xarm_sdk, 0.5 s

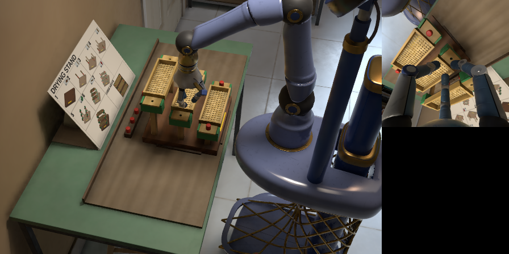R 405 65 245, 3 -6 -100, 92 39 0, 25, tips 0 -20 146, 18 10 146, -18 10 147. Base. Camera -33 1188 1420, 24 -63 -74, -93 -36 0
arm.set_servo_cartesian([404.8, 65.4, 245.1, 179.7, 4.0, 113.2])
arm.set_gripper_position(151)
arm.move_thumb(0.0, -20.4, 146.1)
arm.move_index(18.3, 10.0, 146.3)
arm.move_middle(-18.0, 10.2, 146.6)
base.move(0.0, 0.0, 0.0)

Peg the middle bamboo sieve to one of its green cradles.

arm.set_servo_cartesian([523.8, 84.6, 268.5, 177.9, 5.2, 98.8])
arm.set_gripper_position(154)
arm.move_thumb(0.0, -20.5, 146.1)
arm.move_index(18.5, 10.1, 146.3)
arm.move_middle(-18.2, 10.1, 146.6)
